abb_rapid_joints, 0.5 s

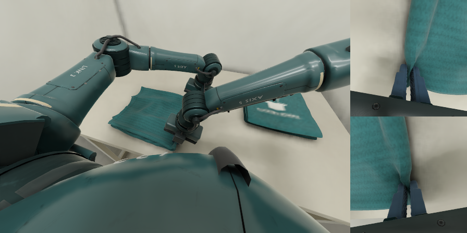R joints 108 0 -115 112 -86 49 110, 295 89 24, 0 21 -98, -2 -98 -21, 8. L joints 89 17 -100 80 -96 90 63, 504 86 22, 2 21 -98, 3 98 21, 8. Torso joints 312. Base. Head 20 52. Camera 99 25 433, 58 21 -79, 34 -94 0
T_ROB_R: MoveAbsJ [107.6,0.1,-115.5,112.3,-86.5,49.0,110.0], vmax, fine, tool0;
T_ROB_R: g_MoveTo 7.9;
T_ROB_L: MoveAbsJ [88.7,16.7,-99.5,80.3,-95.6,90.5,62.6], vmax, fine, tool0;
T_ROB_L: g_MoveTo 8.0;
Set_torso [312.4];
Set_base [0.0,0.0,0.0];
Set_head [20.0,52.0];

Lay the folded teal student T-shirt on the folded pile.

T_ROB_R: MoveAbsJ [110.6,-1.0,-111.2,110.5,-78.9,55.6,107.0], vmax, fine, tool0;
T_ROB_R: g_MoveTo 4.5;
T_ROB_L: MoveAbsJ [91.0,19.2,-96.8,82.2,-92.7,91.9,61.4], vmax, fine, tool0;
T_ROB_L: g_MoveTo 5.3;
Set_head [19.9,51.9];
